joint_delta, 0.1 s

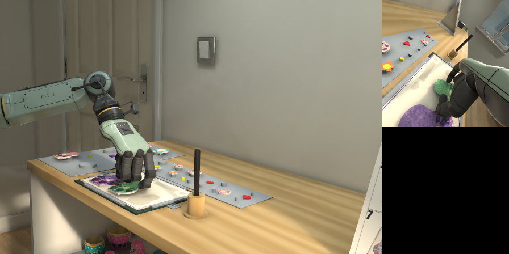R joints 50 16 88 -32 -84 56, 369 -499 813, -1 -1 -100, -33 -94 1, 24, tips 22 26 129, 22 86 131, 8 54 76, -14 51 67. Torso joints 658. Camera -414 -1090 1140, 86 48 -18, 49 -87 3

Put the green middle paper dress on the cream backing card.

R498507489496493500485t500506499i501493498m500500501r500500500
